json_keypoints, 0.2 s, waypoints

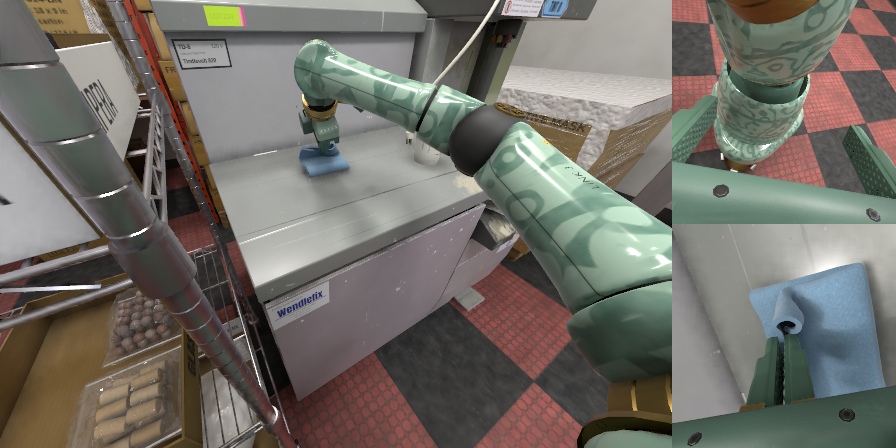R 792 -310 903, 48 -26 -84, -84 12 -52, 4. L 153 354 874, -38 -75 -53, -91 40 9, 110. Camera 270 -43 1124, 67 -39 -63, -51 -86 0
{"right": {"points": [734.6, -278.7, 1003.4, 802.5, -311.7, 909.3, 782.5, -308.9, 896.9]}, "left": {"points": [198.5, 444.9, 938.5, 93.3, 380.2, 880.4, 212.0, 328.6, 868.5]}}

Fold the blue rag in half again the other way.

{"right": {"points": [735.8, -278.4, 993.6, 803.8, -311.7, 899.8, 784.9, -309.0, 887.9]}, "left": {"points": [198.3, 445.0, 938.5, 93.2, 380.2, 880.4, 211.9, 328.6, 868.5]}}
